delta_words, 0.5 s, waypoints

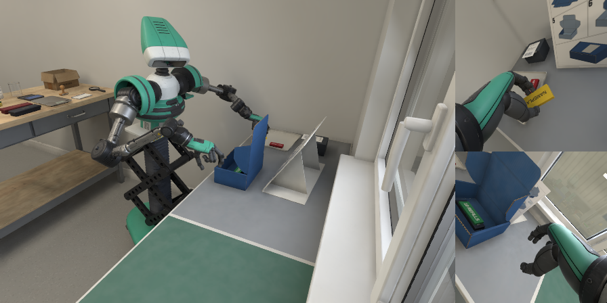R -48 543 988, 26 96 0, 96 -26 1, 56, tips 14 12 124, 23 82 125, 7 82 126, -10 40 66, -21 39 60. L 211 614 1493, 20 98 -4, -95 18 -26, 32, tips 15 -23 124, 23 -70 125, 6 -70 125, -10 -42 56, -22 -42 51. Base. Camera 710, 2 44 90, 100 -3 0

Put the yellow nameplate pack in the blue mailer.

R right 0 open 1t500500500i500500500m500500500r499500500l501500500 L left 131 up 21 near 142 tipaway 5 cw 28 tipleft 3 close 15t501488498i499506499m500505499r500501501l500500500 B500500500
